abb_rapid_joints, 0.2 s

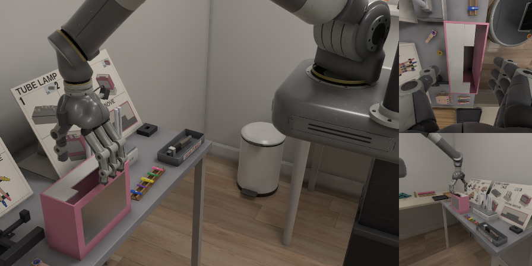R joints -62 58 -49 100 41 59 152, 557 248 201, -1 0 -100, -100 1 1, 119, tips 0 -72 176, 30 70 179, 0 70 178, -30 70 178. Torso joints 931. Camera -40 930 765, 36 -80 -48, -90 -43 4
MoveAbsJ [-62.0,58.5,-48.6,100.3,41.2,58.6,151.7], vmax, fine, tool0;
g_MoveTo 119.4;
Set_thumb [0.0,-72.3,176.3];
Set_index [30.3,70.1,178.5];
Set_middle [0.0,70.4,178.4];
Set_ring [-30.3,70.2,178.2];
Set_torso [930.5];

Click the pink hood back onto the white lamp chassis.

MoveAbsJ [-61.0,60.9,-46.7,99.7,44.5,56.1,151.0], vmax, fine, tool0;
g_MoveTo 119.9;
Set_thumb [0.0,-72.4,176.6];
Set_index [30.3,70.5,178.5];
Set_middle [0.0,70.3,178.5];
Set_ring [-30.3,70.6,178.2];
